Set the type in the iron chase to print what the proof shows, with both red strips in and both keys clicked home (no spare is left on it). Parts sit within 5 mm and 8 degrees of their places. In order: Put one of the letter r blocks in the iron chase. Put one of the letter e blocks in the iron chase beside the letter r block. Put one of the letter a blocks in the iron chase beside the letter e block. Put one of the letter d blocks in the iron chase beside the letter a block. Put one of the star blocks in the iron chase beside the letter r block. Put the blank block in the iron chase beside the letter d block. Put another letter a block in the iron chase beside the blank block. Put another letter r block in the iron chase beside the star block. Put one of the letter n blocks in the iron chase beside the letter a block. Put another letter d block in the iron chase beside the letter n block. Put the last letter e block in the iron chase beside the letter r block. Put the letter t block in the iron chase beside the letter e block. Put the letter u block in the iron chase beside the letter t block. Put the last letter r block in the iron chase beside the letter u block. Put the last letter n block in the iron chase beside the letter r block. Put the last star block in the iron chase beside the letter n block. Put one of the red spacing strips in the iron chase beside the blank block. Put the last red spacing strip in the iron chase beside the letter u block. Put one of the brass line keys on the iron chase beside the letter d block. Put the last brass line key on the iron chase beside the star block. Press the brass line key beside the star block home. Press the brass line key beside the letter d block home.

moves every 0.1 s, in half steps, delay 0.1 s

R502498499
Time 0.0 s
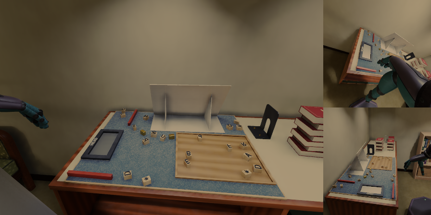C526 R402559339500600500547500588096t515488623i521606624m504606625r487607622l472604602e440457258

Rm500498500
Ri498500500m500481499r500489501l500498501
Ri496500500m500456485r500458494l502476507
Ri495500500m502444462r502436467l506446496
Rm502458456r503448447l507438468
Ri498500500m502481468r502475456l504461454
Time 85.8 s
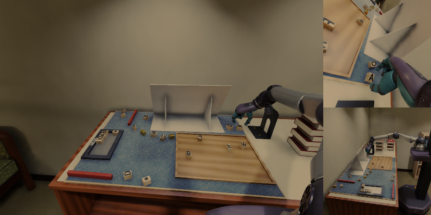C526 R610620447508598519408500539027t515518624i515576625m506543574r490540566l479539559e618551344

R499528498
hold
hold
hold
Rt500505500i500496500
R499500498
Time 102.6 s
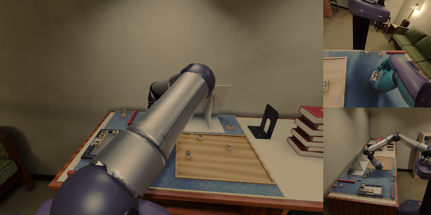C526 R487612401522596481435500424014t515527624i515567625m507545563r490543556l478542551e522531357

B500555500
B500549499
B500543499
B500536500
B500528500
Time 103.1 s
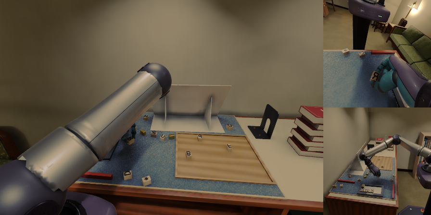C526 R460612403522596481435500424014t515527624i515567625m507545563r490543556l478542551e493531360

B500519500
B499511500
hold
hold
hold
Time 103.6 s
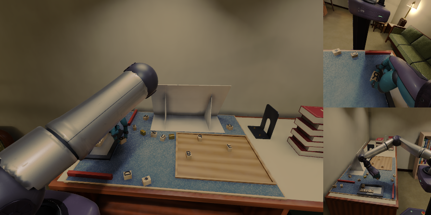C526 R453612404522596481435500424014t515527624i515567625m507545563r490543556l478542551e484531360

hold
hold
R487498516500520500500
R475498538500540500500
R456500565500568500500
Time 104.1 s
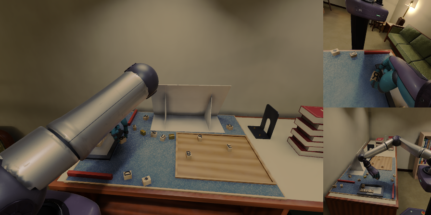C526 R452612405521596479430500428014t515527624i515567625m507545563r490543556l478542551e484531361

R443500585502588499500
R435500595502602499500
R436504597503604501500
R445518581501586502500
R459532558501562502500
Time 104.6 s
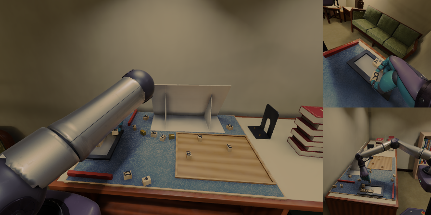C526 R439612424505596471401501487014t515527624i515567625m507545563r490543556l478542551e481536364

R478530531501536502500
hold
R498504501
hold
R499498498
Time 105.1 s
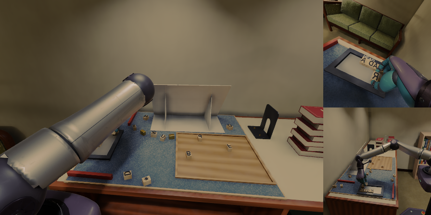C526 R435617430498596471400500508014t515527624i515567625m507545563r490543556l478542551e481539365

hold
R499504498
R501514497
R501524497e503522501
R502528499
R503524501
R505518504
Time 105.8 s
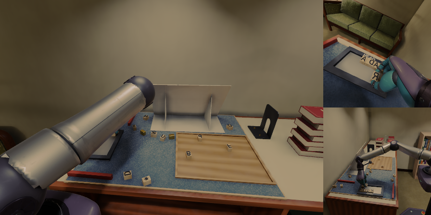C526 R435620430497596471400500508014t515527624i515567625m507545563r490543556l478542551e481542365

R504508507
R504502507
R505500504
hold
hold
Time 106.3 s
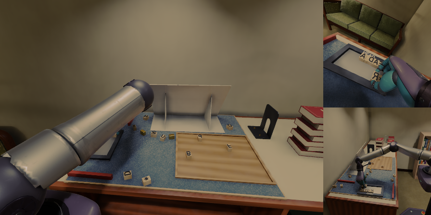C526 R436623431497596471400500508014t515527624i515567625m507545563r490543556l478542551e480544366

hold
R499498498t500506499i501493499
Rt500501500i500499500
R499496498t500498500i500502500
R501494497t500496500i500504500
R501480497t500491500i500508500m500499503r500499502l500499501
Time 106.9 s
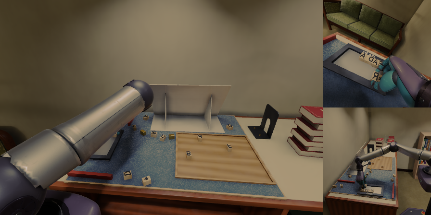C526 R436623431498596471400500508016t515526625i515569626m507545563r490543556l478542551e480545366

R501464497500504500500m500499506r500497503l501497503
R504450502504512499500t500495500i500504500r500498506l500499504
R511446510509526499500m499500506r500499504l500499503
R520456520517550496500m499500506l501499506
R528468532522572493500r500501504
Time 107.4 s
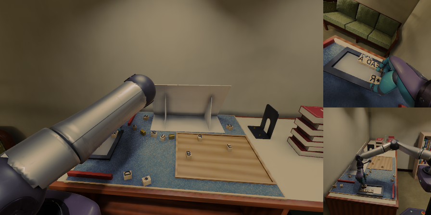C526 R436616432496596473401500514027t515518624i515576626m507543569r490540561l478540554e482539364

R538480544526588488500m500500503
R545486554528594484500r500500502
R550490565529598479500r500500502
R553494573526598474500r500499501
R556494578522596471500
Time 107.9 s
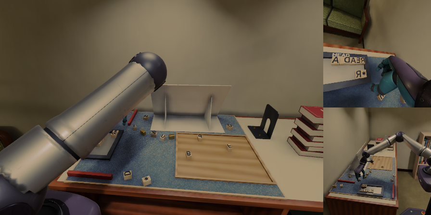C526 R444611443496600493428501569027t515518624i515576626m506543574r490541565l479539559e488521353

R558494582520592468500r500499501e334424546
R562492588515588464500e307460559
R568492597511586462500e300508571
R569492598506582462500e319554573
R566494593503574465500e360594570
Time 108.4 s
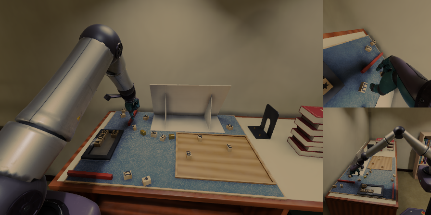C526 R458612461518598499489503599027t515518624i515576626m506543574r490540566l479539559e456508362

R559500586501566466500e407628566
R549516571499552472500e446646557
R537532552497540478500e476654547
R521534529497524485500
R508522512
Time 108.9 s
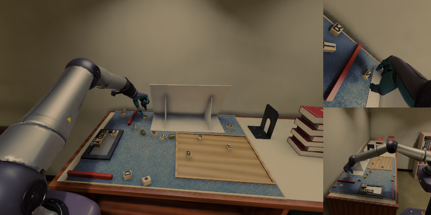C526 R472614478535593486535501594027t515518624i515576626m506543574r490540566l479539559e438533375

hold
hold
hold
hold
hold
R502498496
